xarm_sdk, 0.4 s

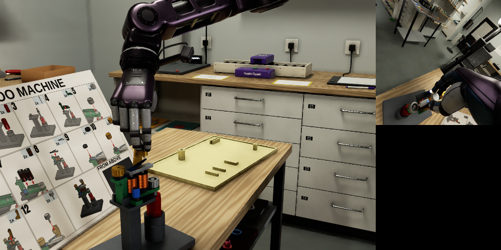R 595 35 197, 0 0 -100, 11 99 0, 16, tips 13 24 104, 20 53 105, 6 54 105, -9 34 55, -18 32 50. Base. Camera 551 677 402, -4 -96 -27, -100 4 0
arm.set_servo_cartesian([594.8, 34.5, 196.6, 179.8, -0.2, 173.4])
arm.set_gripper_position(173)
arm.move_thumb(12.8, 24.3, 104.2)
arm.move_index(20.1, 52.7, 105.5)
arm.move_middle(5.5, 54.0, 105.1)
arm.move_ring(-8.6, 34.0, 55.3)
arm.move_little(-17.7, 32.4, 50.0)
base.move(0.0, 0.0, 0.0)

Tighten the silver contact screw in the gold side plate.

arm.set_servo_cartesian([595.2, 34.9, 196.6, 180.0, -0.1, 173.4])
arm.set_gripper_position(0)
arm.move_thumb(13.4, 33.7, 101.9)
arm.move_index(19.2, 46.6, 103.8)
arm.move_middle(5.0, 48.5, 103.4)
arm.move_ring(-8.1, 34.0, 53.7)
arm.move_little(-17.7, 32.8, 48.6)
base.move(0.2, 0.0, 0.0)
